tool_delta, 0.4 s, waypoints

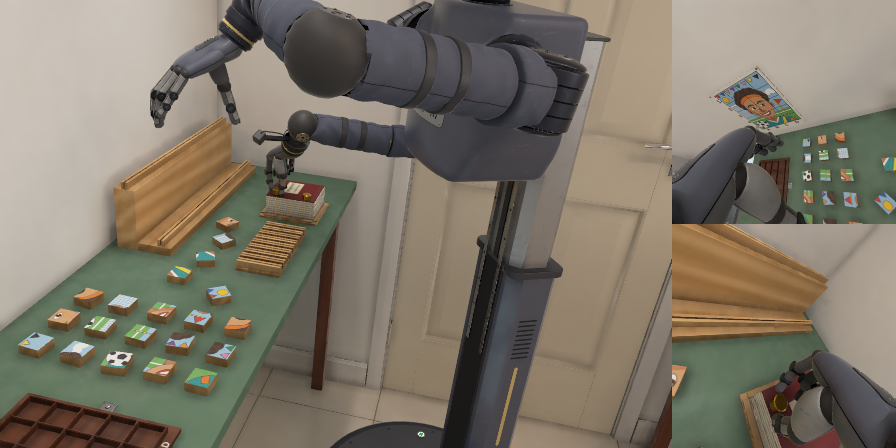R -104 611 1501, 0 100 0, -46 0 89, 14, tips 9 26 124, 22 65 125, 6 45 69, -10 41 62, -21 41 56. L -198 288 979, 0 100 0, 97 0 26, 96, tips 15 12 123, 21 -106 124, 4 -106 125, -13 -107 122, -28 -104 102. Base. Camera 1470, 3 42 91, 100 -8 0

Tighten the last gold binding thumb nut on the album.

R500500500500500500486t497513500i504486499m500500500r500500500l500500499 L500500500 B500500500
